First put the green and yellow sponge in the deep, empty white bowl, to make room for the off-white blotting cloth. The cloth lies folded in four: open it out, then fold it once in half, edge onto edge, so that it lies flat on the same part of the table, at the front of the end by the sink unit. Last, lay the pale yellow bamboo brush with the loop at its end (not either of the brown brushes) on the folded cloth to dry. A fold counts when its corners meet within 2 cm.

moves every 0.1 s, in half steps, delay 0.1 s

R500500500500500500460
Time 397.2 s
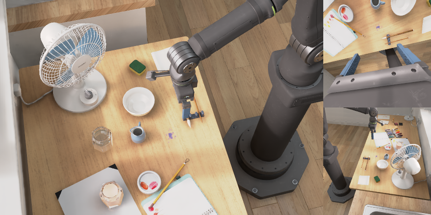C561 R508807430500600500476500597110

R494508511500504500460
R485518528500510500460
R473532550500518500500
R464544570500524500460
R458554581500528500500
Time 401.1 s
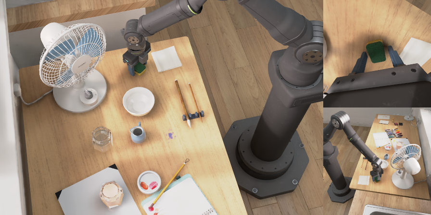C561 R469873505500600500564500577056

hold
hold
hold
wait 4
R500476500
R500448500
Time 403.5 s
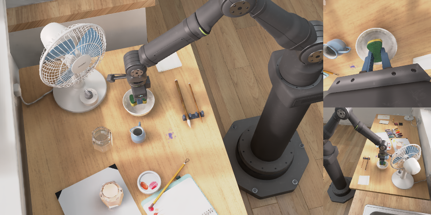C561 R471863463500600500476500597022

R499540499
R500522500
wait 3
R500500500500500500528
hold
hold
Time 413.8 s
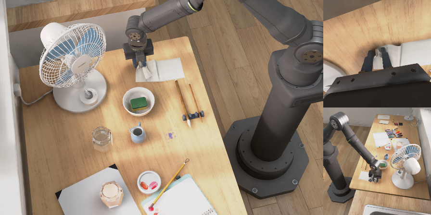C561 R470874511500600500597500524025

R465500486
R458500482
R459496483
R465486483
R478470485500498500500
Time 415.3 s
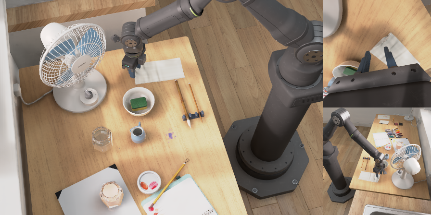C561 R467866496500600500532500595040

R518502478500430500500
R516502482500440500500
R512502486500456500500
R507500490500472500500
R504500496500486500500
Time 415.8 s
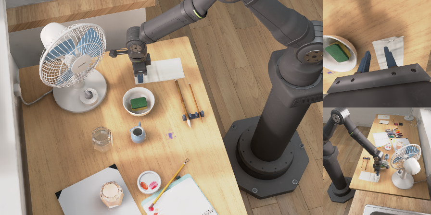C561 R471866491500600500480500598040

hold
R500500500
hold
R500502500500502500500
R501514501499508499500
R503526503496514498500
R503530503
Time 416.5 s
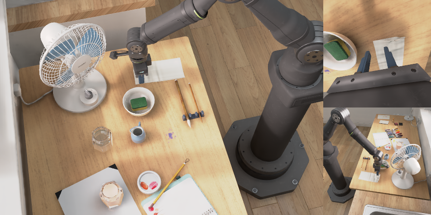C561 R471867491500600500478501598040

R503528503
R501524501
R501520501
R500514500500502500500
hold
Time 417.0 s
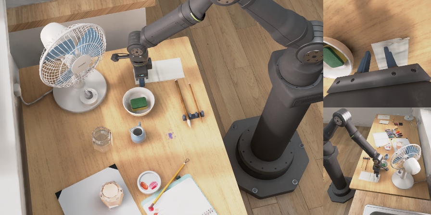C561 R472874492501600498482502598040

hold
hold
R500502500500500500478
hold
hold
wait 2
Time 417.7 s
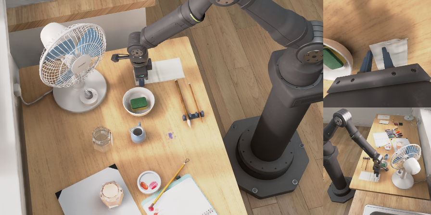C561 R472874492500600498483502599020

hold
hold
hold
R501500499
R501496499
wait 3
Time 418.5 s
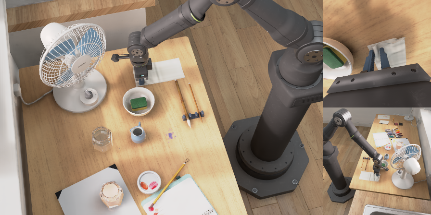C561 R472874492500600498483502599018

R499500501500500500491
R499500501500500500491
R500500500500500500491
hold
R500500500500500500492
R500500500500500500495
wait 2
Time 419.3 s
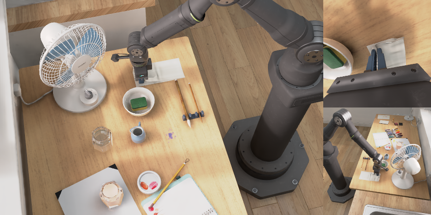C561 R472874492500600498483502599006

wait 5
R500484508
R498468516503500500500
R498464518
R498474516503498500500
R498484510
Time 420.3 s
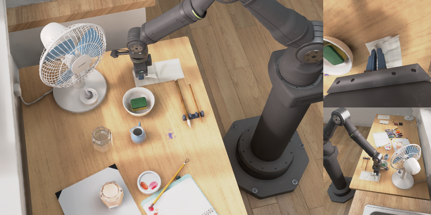C561 R472869494500600499483501599006

hold
hold
hold
hold
R499488517
R496474537
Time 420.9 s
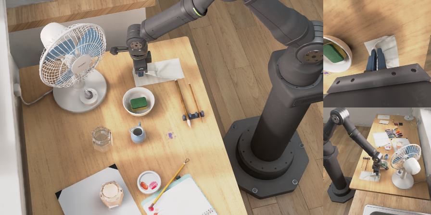C561 R471867495500600500483500598006

R494466558
R491468569
R490480580
R490496580
R492516579
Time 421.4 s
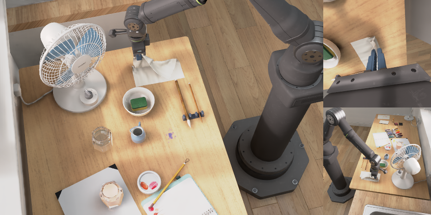C561 R470860512500600500483500598006

R492530573
R492544565
R494552549
R496546531
R499532520
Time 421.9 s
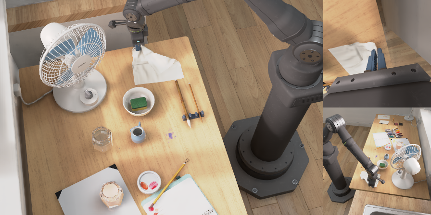C561 R468870529501600500483500598006

R498516510
R500506503
hold
R500500500
R500500500500500500516
R500500500
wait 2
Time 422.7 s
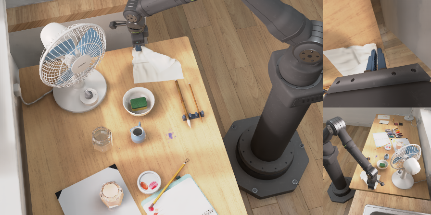C561 R468873531500600500483500598006

hold
hold
hold
hold
R501478499
R506456492500502500500
